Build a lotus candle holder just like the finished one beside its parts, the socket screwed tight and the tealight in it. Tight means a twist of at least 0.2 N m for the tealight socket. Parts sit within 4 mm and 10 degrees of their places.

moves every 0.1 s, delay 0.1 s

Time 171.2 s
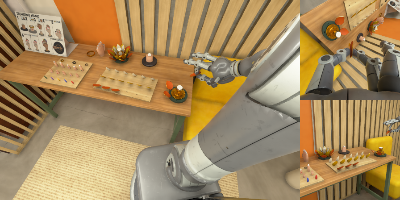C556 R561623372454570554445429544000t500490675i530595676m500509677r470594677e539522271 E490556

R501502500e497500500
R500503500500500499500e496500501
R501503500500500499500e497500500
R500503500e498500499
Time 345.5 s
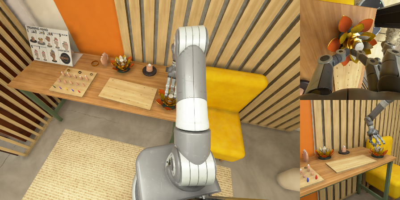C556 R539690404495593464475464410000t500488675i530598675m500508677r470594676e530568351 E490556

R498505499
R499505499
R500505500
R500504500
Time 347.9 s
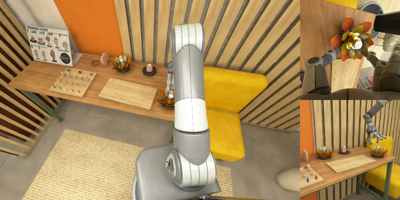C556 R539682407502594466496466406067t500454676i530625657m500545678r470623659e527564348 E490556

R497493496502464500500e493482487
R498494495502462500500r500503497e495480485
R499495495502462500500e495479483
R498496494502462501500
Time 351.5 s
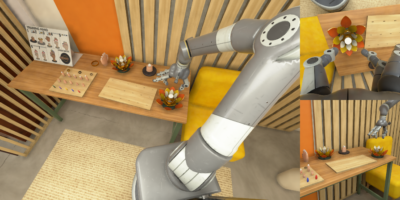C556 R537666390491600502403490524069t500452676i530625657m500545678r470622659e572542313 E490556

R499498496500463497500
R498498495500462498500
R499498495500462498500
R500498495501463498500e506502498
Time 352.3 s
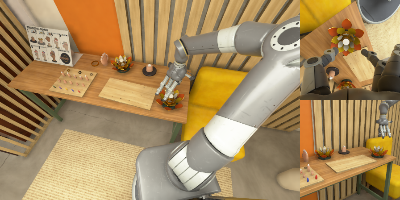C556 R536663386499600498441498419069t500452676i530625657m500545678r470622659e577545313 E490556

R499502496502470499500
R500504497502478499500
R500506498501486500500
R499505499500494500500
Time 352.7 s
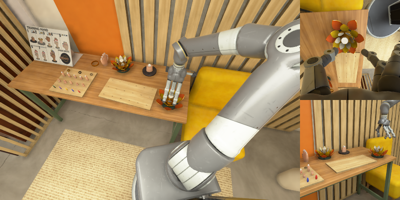C556 R536664385500600500473500404069t500452676i530625657m500545678r470622659e580545312 E490556

R500503500
hold
hold
hold
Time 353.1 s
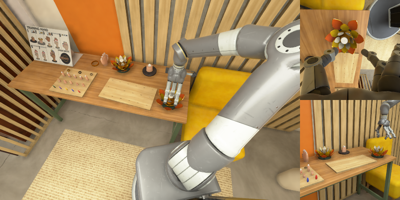C556 R536665384500600500474500403069t500452676i530625657m500545678r470622659e580546312 E490556

hold
hold
hold
hold
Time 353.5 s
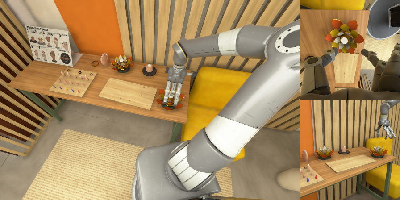C556 R536665384500600500474500404069t500452676i530625657m500545678r470622659e579546312 E490556

hold
hold
hold
hold
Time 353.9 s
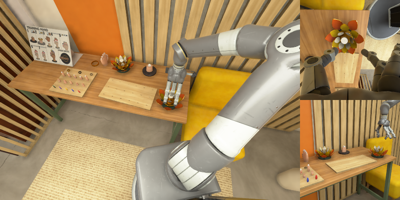C556 R536665384500600500474500404069t500452676i530625657m500545678r470622659e580546312 E490556

done
